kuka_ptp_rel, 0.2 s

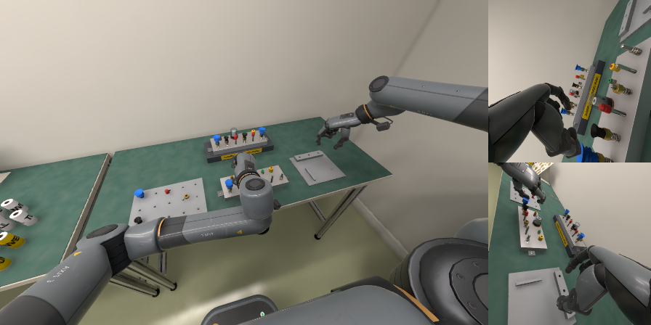R joints 84 102 -93 92 140 -54 -58, 542 -457 140, 2 3 -100, 67 74 4, 29, tips 17 15 123, 26 77 125, 6 44 75, -13 40 67. L joints 50 16 -76 108 -18 -98 53, 513 -89 112, 57 34 -75, -80 44 -41, 20, tips 18 -21 107, 26 -71 109, 6 -44 75, -13 -40 66. Torso joints 610. Base. Head -14 45. Camera 129 -20 537, 69 -17 -71, -24 -97 0

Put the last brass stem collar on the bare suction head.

R: PTP_REL {A1 0.11, A2 0.03, A3 0.06, A4 -0.04, A5 -0.04, A6 -0.17, A7 0.10}
L: PTP_REL {A1 -4.70, A2 4.80, A3 4.57, A4 5.54, A5 2.85, A6 -0.06, A7 1.59}
L: GRIP(20.2)
SET_torso({t1 -1.5})
